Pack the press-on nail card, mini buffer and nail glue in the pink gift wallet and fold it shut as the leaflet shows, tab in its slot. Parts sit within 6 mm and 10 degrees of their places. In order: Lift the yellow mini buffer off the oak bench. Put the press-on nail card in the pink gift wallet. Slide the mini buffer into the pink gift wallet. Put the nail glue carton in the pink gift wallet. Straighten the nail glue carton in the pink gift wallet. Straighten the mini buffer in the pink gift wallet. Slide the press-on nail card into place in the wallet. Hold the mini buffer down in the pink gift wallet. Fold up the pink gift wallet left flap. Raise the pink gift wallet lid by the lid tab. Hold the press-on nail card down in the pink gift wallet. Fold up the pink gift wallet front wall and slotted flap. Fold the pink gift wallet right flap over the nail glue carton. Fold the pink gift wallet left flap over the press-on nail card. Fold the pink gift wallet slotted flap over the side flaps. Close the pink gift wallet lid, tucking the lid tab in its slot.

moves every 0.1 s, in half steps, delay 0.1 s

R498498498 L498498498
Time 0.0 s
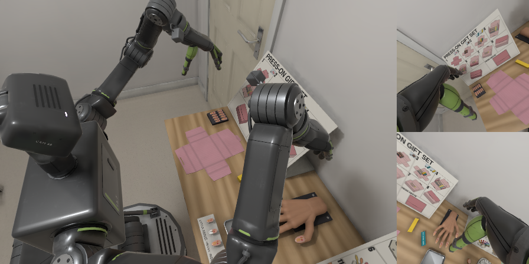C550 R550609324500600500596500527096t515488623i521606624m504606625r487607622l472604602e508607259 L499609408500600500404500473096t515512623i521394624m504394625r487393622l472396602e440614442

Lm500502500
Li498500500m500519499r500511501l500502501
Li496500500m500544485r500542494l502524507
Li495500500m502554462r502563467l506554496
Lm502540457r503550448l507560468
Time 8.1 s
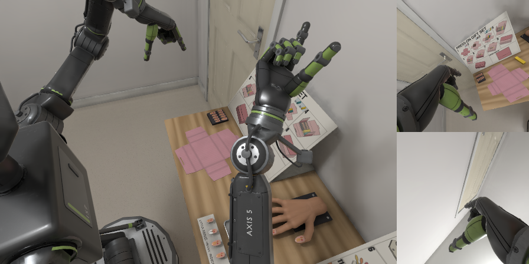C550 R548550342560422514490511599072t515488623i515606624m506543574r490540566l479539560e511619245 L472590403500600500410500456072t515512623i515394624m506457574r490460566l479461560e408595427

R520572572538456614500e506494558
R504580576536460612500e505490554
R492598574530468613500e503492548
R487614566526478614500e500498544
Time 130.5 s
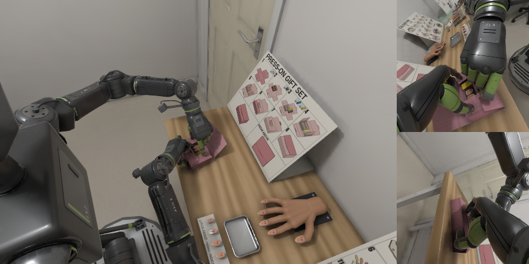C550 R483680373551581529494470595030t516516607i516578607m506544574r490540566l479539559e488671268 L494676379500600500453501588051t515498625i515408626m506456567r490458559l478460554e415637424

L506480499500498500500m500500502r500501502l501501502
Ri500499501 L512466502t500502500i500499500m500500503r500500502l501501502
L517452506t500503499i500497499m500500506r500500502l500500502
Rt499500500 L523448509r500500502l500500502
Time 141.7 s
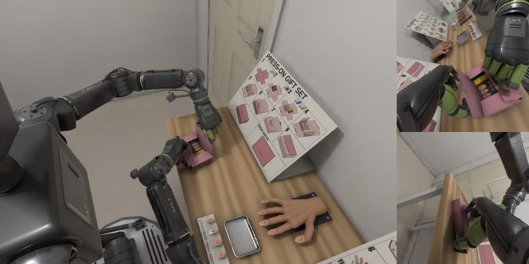C550 R481680372551581529494470595029t516516607i516578608m506544574r490540566l479539559e488670268 L501668384501600500452500588030t516484607i516421607m506456574r490460566l479461559e421633422

L465502481
L465510479
Ri500501500 L467518480e477506509
Ri500501500 L474522483e479504509
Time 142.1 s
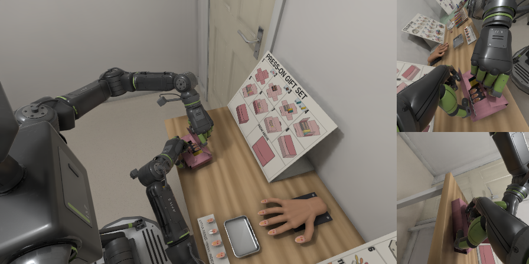C550 R481680372551581529494470595029t516516607i516577607m506544574r490540566l479539559e488670268 L494670380501600500452500588030t515484607i516422607m506456574r490460566l479461559e415634424

L482526486
L491526491t502501500
R496502499 L497518496
R494502501i500499501 L502506498
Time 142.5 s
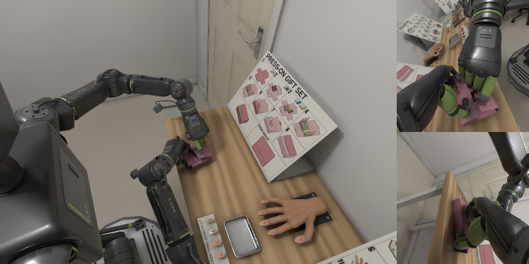C550 R481680372551581529494470595030t516516607i516578607m506544574r490540566l479539559e488670269 L490676378500600500452500588030t516484607i516422607m506456574r490460566l479461559e412636425

hold
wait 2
L500500498
L500504498
L500506498t499500500
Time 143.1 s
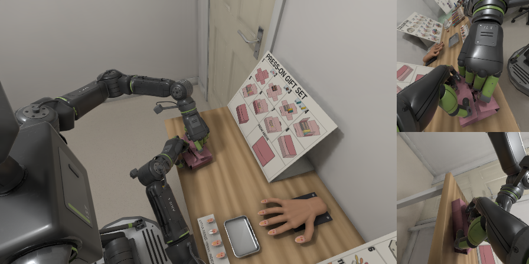C550 R481680373551581529494470595029t516516607i516577607m506544574r490540566l479539559e488671269 L491676378500600500452500588030t517484607i516422607m506456574r490460566l479461559e412636425

L500506498
R500502498i500501501 L498506498
R502502500 L497504496
R502502500 Li499500501
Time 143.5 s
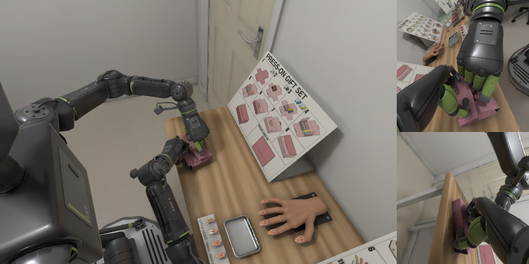C550 R481681373551581528494470595029t516516607i516577608m506544574r490540566l479539559e488671269 L491677378501600500452500588030t516484607i516422607m506456574r490460566l479461559e412637425

R502502500 L497502496t499499500
R502504500
R502504500
R504504499 L498502498t501500500
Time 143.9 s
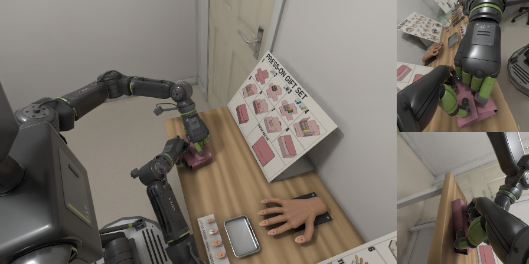C550 R481681373551581529494470595029t516516607i516577607m506544574r490540566l479539559e488670269 L491678378501600500452500588029t515483607i516423608m506456574r490460566l479461559e411637425

R504502501 L497504496
R504502499
hold
Ri500501501
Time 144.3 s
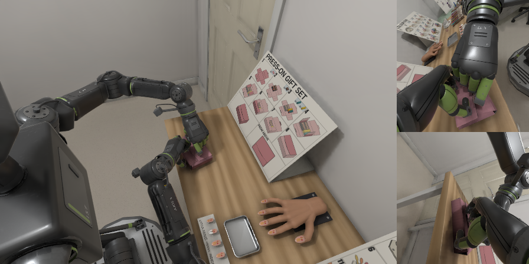C550 R482681373551581529494470595029t516516607i516578607m506544574r490540566l479539559e488670269 L490678378500600500452500588029t516483607i516422608m506456574r490460566l479461559e411638425

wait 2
Rt500499500 L500500498
L500502498i500499500
R500500500 L500504498
R502500500i500501501 L500504498
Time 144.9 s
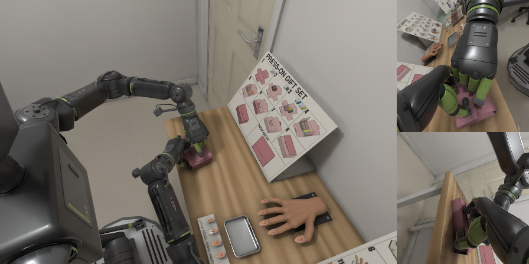C550 R482681373551581529494470595030t516516607i516578608m506544574r490540566l479539559e488670269 L490679378501600500452501588029t516483607i516422608m506456574r490460566l479461559e411638425

Lt500501500
Rt500501500
hold
hold
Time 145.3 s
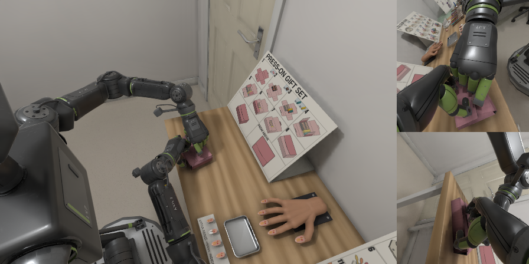C550 R482681373551581528494470595030t516516607i516578608m506544574r490540566l479539559e488670269 L490679378501600500452500588029t516484607i516422607m506456574r490460566l479461559e411638425

R495498497
R491496495
R489494493i500499500
R487492494 Lt499501500
R489490493i500499499
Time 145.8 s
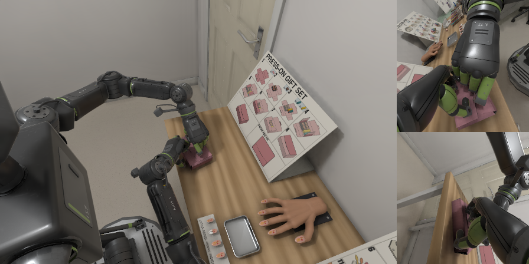C550 R481680373551581528494471595030t516516607i516578608m506544574r490540566l479539559e488670270 L490679378500600500452500588030t516484607i516422607m506456574r490460566l479461559e411638425

R489488493
R484480488 L498498498
R480472485 L498490498
R477466483 L500480498
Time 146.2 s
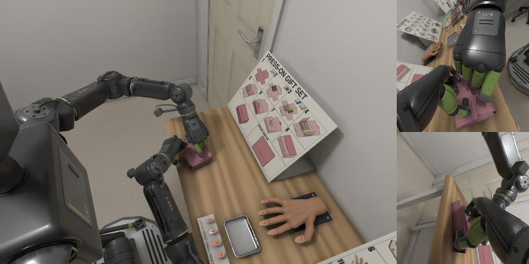C550 R478678371551581528494471595029t516516607i516578608m506544574r490540566l479539559e487670270 L490679378500600500452500588030t516484607i516422608m506456574r490460566l479461559e411638425

R475466483 L502468498
R475464481 L502456498t501500500i500501500
R477464479 L500448500
R479466479 L500446500
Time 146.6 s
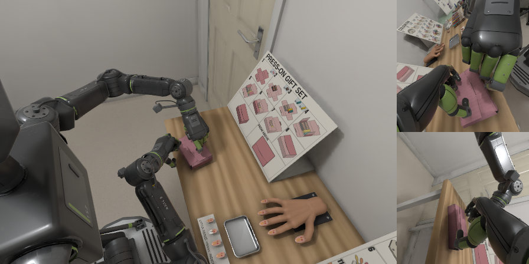C550 R473671368551581528494470595029t516516607i516578607m506544574r490540566l479539559e488670272 L491673378500600500452500588030t515484607i516422608m506456574r490460566l479461559e412636425

R481470480 L502452500
R488480487 L502468498
R495490495 L500484498
hold
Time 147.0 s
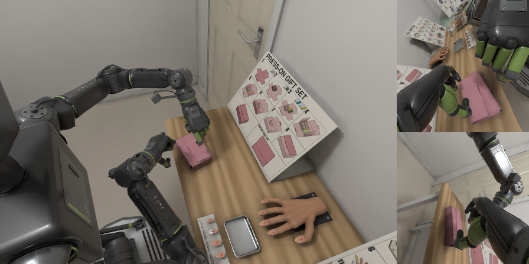C550 R470665364551581528494470595029t516516607i516578607m506544574r490540566l479539559e488669275 L491663378501600500452500588030t516484607i516422608m506456574r490460566l479461559e414632425

hold
R499498496 L500498498
hold
hold
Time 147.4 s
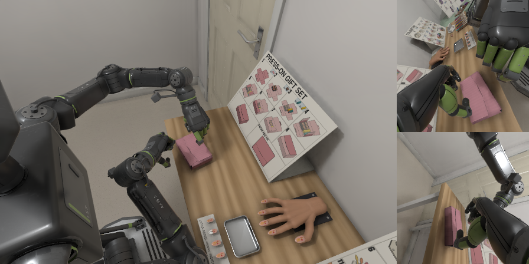C550 R470665364551581528494471595029t516516607i516578607m506544574r490540566l479539559e488669275 L491663378500600500452500588030t516484607i516422608m506456574r490460566l479461559e414632425

hold
hold
hold
hold
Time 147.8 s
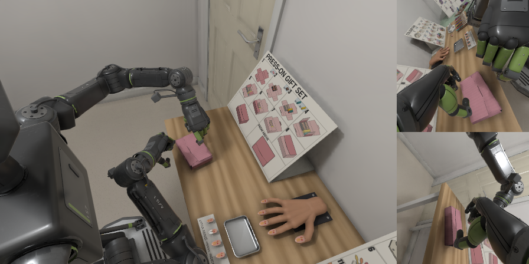C550 R470665364551581528494471595029t516516607i516578607m506544574r490540566l479539559e488669275 L491663378500600500452500588030t516484607i516422608m506456574r490460566l479461559e414632425

done
